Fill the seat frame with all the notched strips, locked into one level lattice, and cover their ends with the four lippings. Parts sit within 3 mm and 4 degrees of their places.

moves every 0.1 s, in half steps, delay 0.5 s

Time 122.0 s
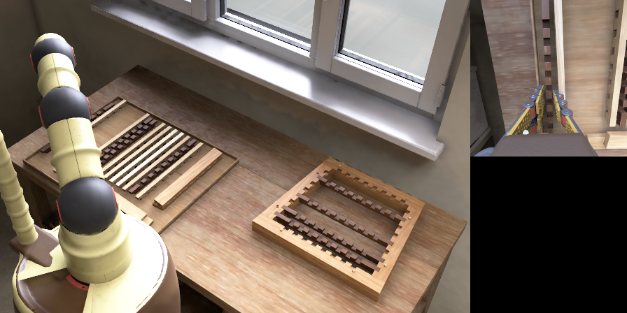C543 R352838650500600499579499439020e382711564

R499496497500500500504
hold
hold
hold
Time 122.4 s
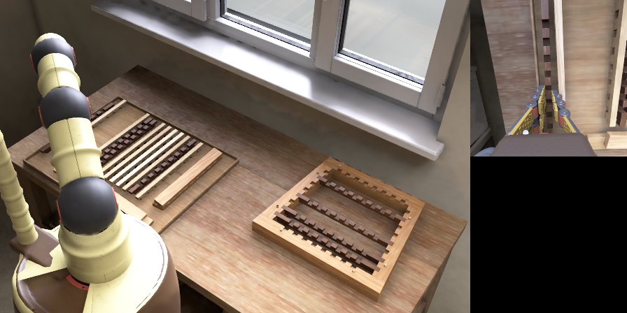C543 R352838650500600499579500439013e382711564

hold
hold
R502486497
R502474497
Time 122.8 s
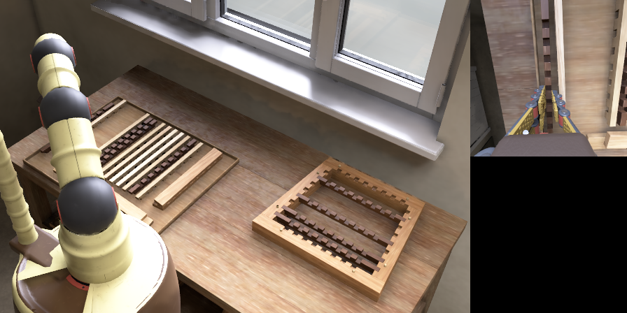C543 R352838650500600499579499439013e382711564

R502458497
R504446493
R516432488500498500500
R533430480500494500500
R558446469500488500500
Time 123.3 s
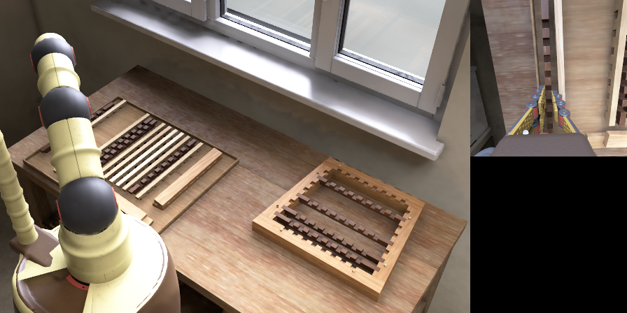C543 R352837650500600499579499439013e382710564

R577470459498484499500
R590490453498482499500
R594496453498482499500
R594500450498482499500
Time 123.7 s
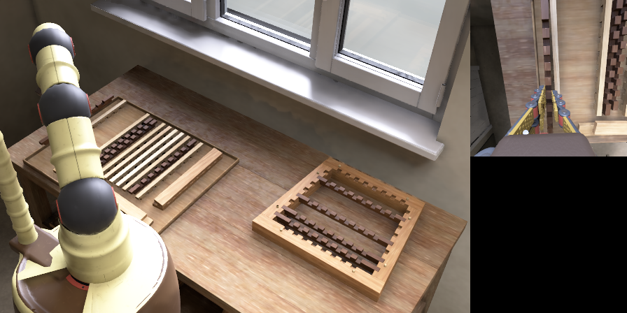C543 R354826649500600500580500439013e383702562

R590500448499482497500
R590498448499482497500
R592494449498482499500
R592492449500482500500
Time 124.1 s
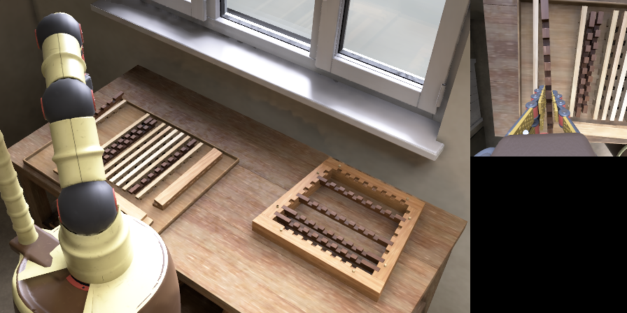C543 R370821641500600500586500449013e392689557

R593492448500482500500
R590492448499482497500
R589492450499482497500
R586494451499482497500
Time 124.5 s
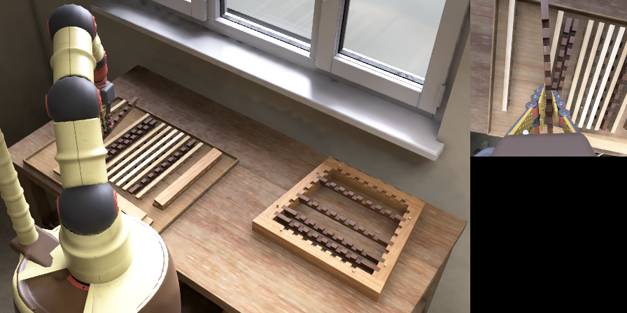C543 R390821630500600500592500461013e402681552

R588498447498482499500
R592498449498482499500
R595496451500482500500
R594494453501482498500
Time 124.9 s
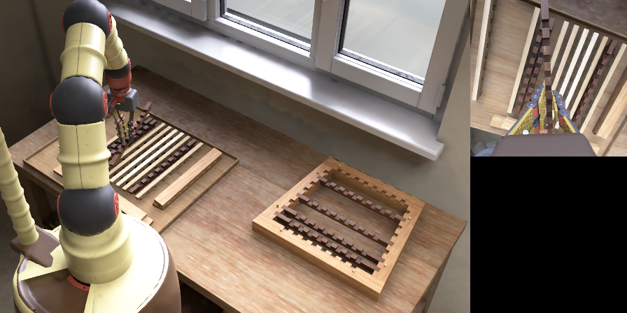C543 R409821619500600500597500474013e412674546

R591492451499482497500
R589490450499482497500
R589490450498482499500
R589490450498482499500
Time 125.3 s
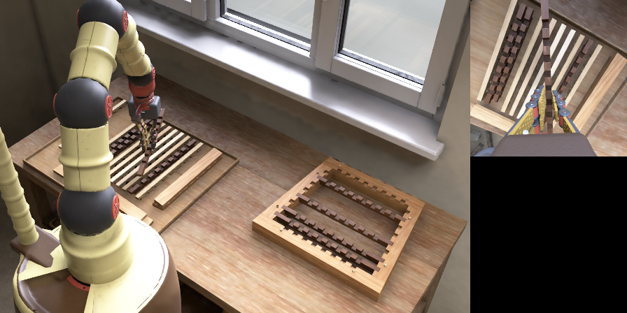C543 R428820609500600500599500488013e422670541

R590492448499482497500
R590494448501482498500
R591498447499482497500
R592498449499482497500
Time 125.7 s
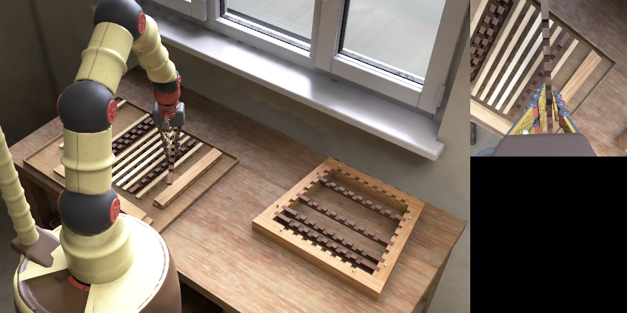C543 R447820599500600500600500501013e433667536

R592498454498480499500
R594496453500482500500
R596494450501482498500
R595494449499482497500
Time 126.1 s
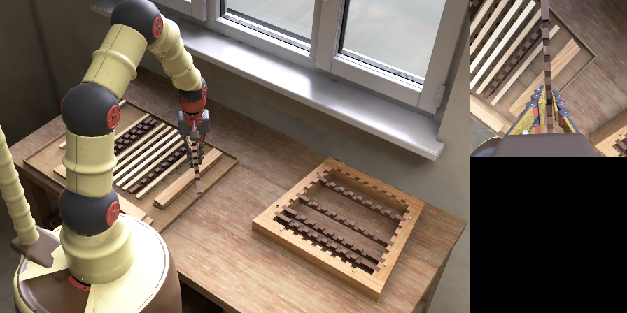C543 R466819588500600500599500515013e443665530

R595496449499482497500
R593496452499482497500
R590496453499482497500
R588494452499482497500
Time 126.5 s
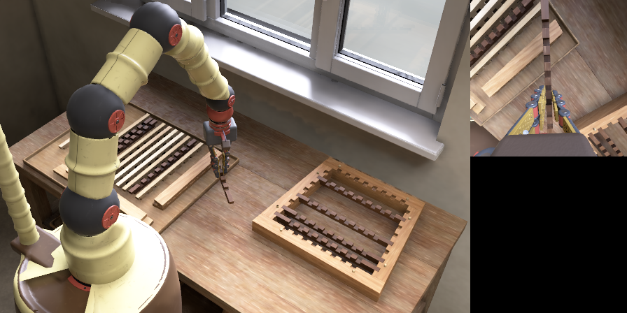C543 R486819578499600500596500528013e453665525

R589494450498482499500
R589496450500482500500
R590498453501482498500
R590498453499482497500
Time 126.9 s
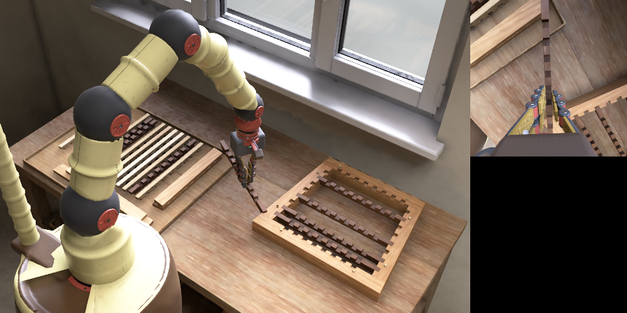C543 R505819567500600500591500541013e464666519

R590496453499482497500
R591494455499482497500
R589496454499482497500
R587496453498482499500
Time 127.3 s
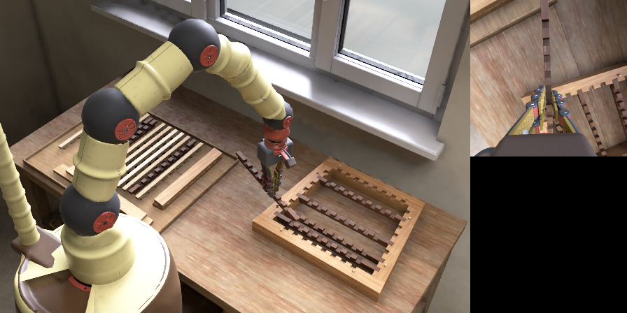C543 R524819556500600500585500553013e474668513

R584494451500482500500
R581494452501484498500
R579494456499484497500
R570496462499486497500
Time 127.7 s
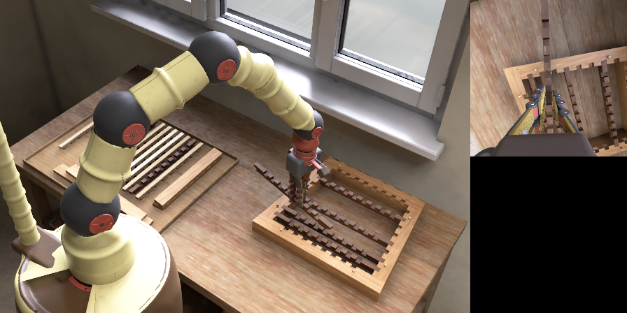C543 R544819546500600500577500564013e483672508

R561502471499488497500
R545516478499490497500
R532528484
R517532494501498498500
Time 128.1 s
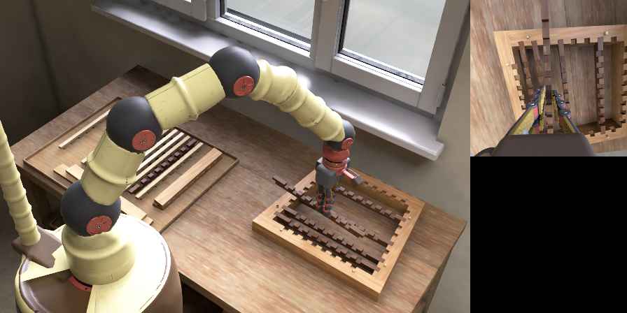C543 R562818536500600501568500573013e493677503

R507528500501498498500
R499522502
R496512502
hold
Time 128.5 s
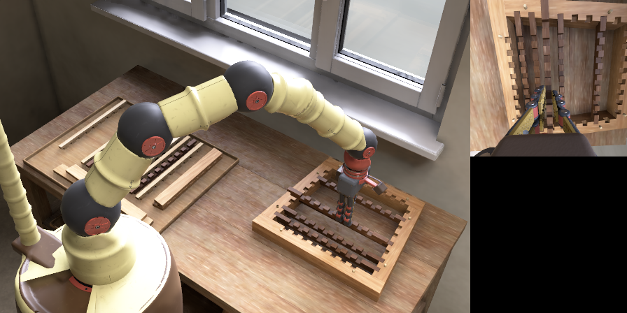C543 R575821530500600500561500579013e500684499

R496498500
hold
hold
hold
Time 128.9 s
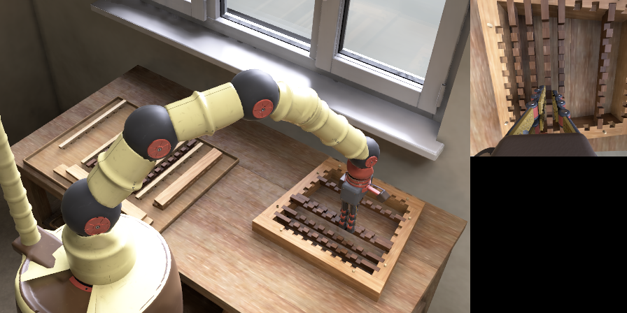C543 R577828529501600500560499580013e504689500

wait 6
R495496501
hold
hold
hold
R497494498
hold
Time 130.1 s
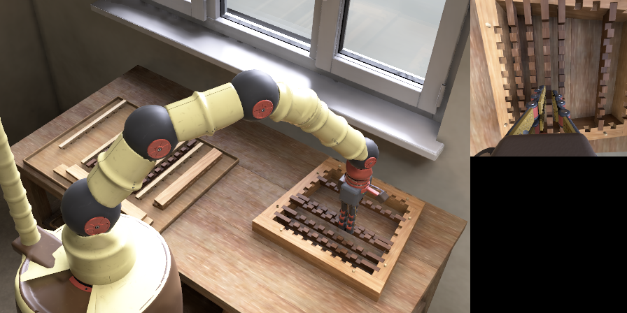C543 R576828529501600500561499580013e504690500

R498498496502500501500
R498502496
R498502499
R497500501
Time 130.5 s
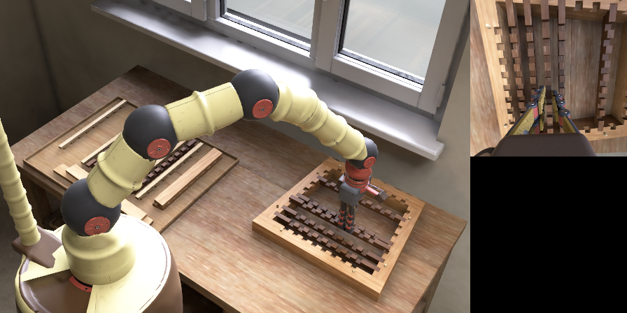C543 R576828530501600500561499580013e504689500

R497498501
R498498499
hold
hold
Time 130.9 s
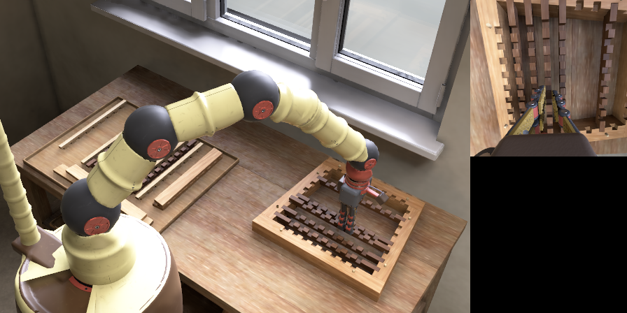C543 R576829529500600501561499580013e504690500

hold
hold
hold
hold
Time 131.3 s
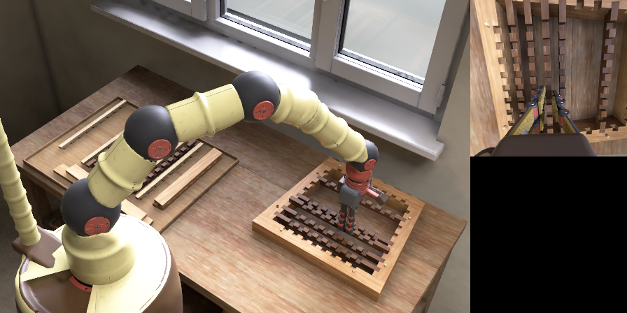C543 R576829529500600501561499580013e504690500

hold
hold
R496498500
hold
R496500500
hold
R498498499
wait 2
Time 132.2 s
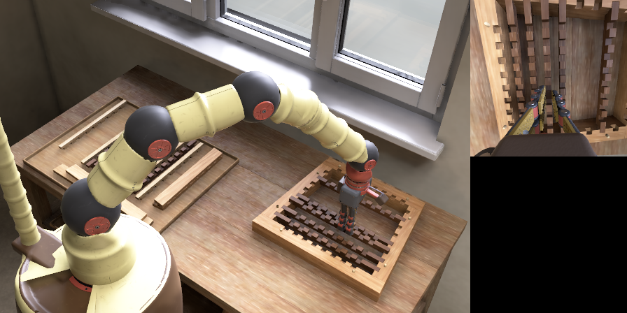C543 R576830529500600501561499580013e504690500

hold
hold
hold
R497498501
R496500502
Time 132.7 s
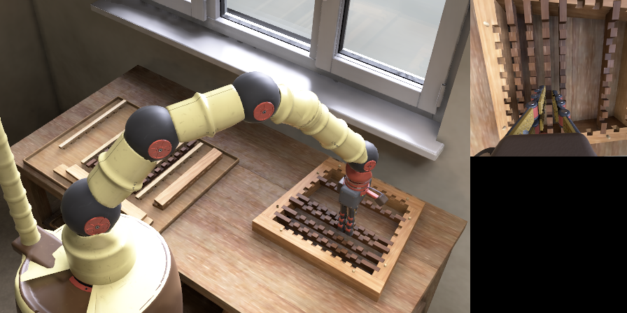C543 R576830529500600501561499580013e504691500

R496502502
R496502500
R496502500500500500500
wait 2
R496496500
hold
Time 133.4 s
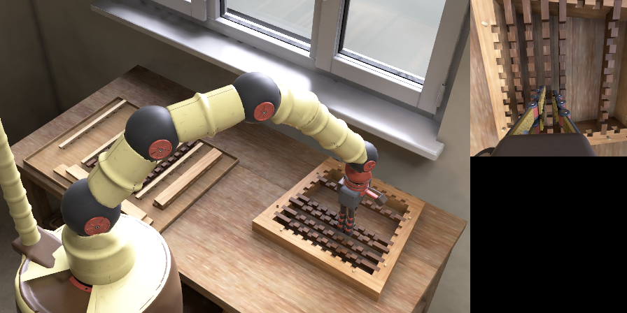C543 R576831530500600501561499580013e505691500

hold
hold
R496498500
R497500498
R497502498
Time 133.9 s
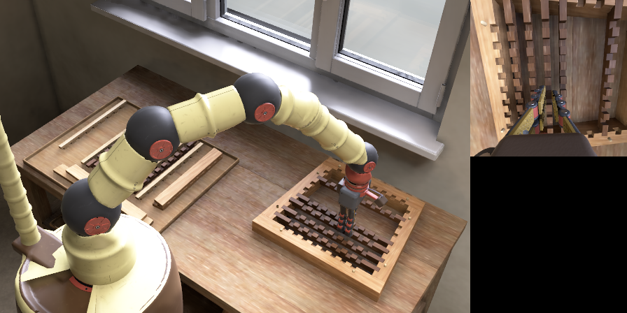C543 R576832529500600501561499579013e505692500

R497504498
R498504496
R498504499
R498502499
R497502501
hold
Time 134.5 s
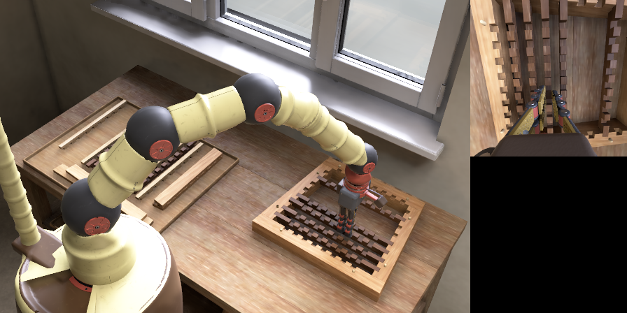C543 R576832529500600501561499580013e505692500

hold
hold
hold
hold
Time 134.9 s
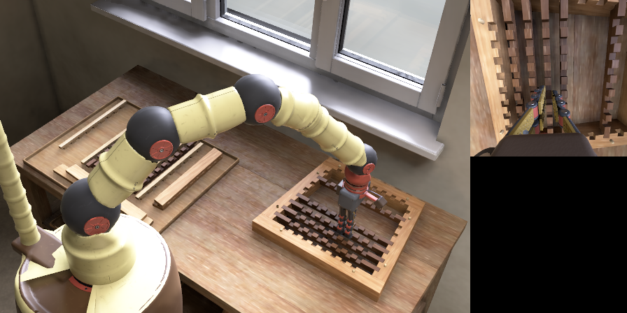C543 R576833529501600500561499580013e505693500

R497502498500500500514
R497502498500500500505
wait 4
R497492501
hold
hold
